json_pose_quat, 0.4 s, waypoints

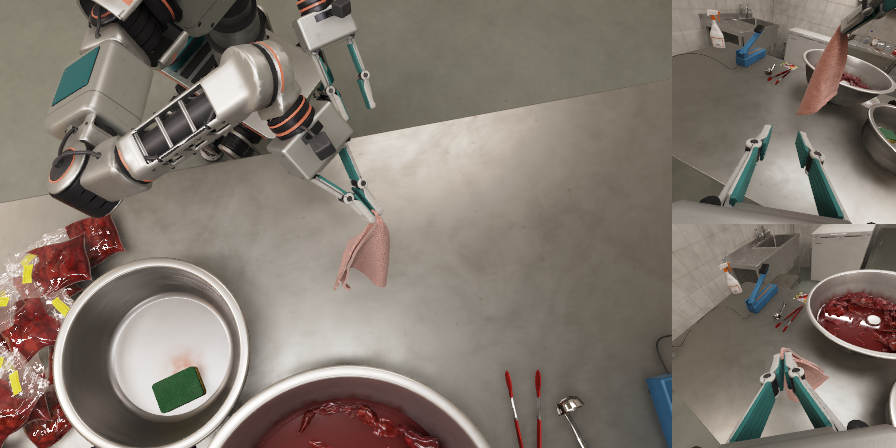R 664 -367 418, 76 -9 -64, -12 -99 -1, 2. L 517 -172 284, 74 -42 -53, -50 -87 0, 42. Camera 748 -588 1219, -14 21 -97, 83 55 0
{"right": {"position": [0.664, -0.367, 0.418], "rotation": [0.023, 0.905, -0.055, 0.422], "gripper": 0.002}, "left": {"position": [0.517, -0.172, 0.284], "rotation": [0.123, 0.845, -0.227, 0.468], "gripper": 0.042}}

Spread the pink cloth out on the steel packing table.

{"right": {"position": [0.685, -0.332, 0.421], "rotation": [0.034, 0.916, -0.078, 0.391], "gripper": 0.000}, "left": {"position": [0.516, -0.173, 0.284], "rotation": [0.125, 0.845, -0.228, 0.467]}}
